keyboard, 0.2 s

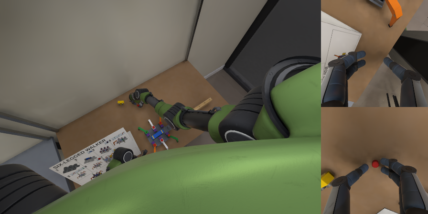R -188 979 424, 0 100 -1, 95 0 -33, 27, tips 0 -22 146, 12 21 147, -12 22 147. L -122 890 -20, -1 100 0, 82 1 -58, 40, tips 0 29 146, 12 -28 147, -12 -28 147. Base. Camera 1006, 0 93 38, 100 0 0

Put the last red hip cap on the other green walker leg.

R> f5 x11 thumb 0 3 0 index 0 -3 0 middle 0 -3 0
